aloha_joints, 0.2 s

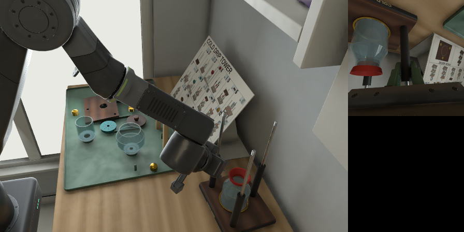R joints 6 45 83 65 31 -93, 676 18 123, 59 42 -69, -58 81 -1, 20. Torso joints 511. Base. Camera 416 -498 734, 19 76 -62, 97 -22 3
[0.098, 0.778, 1.440, 1.136, 0.549, -1.621, 0.18, 0.511, 0.000, 0.000, 0.000]

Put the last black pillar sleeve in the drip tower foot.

[0.098, 0.777, 1.441, 1.134, 0.550, -1.619, 0.29, 0.511, 0.000, 0.000, 0.000]
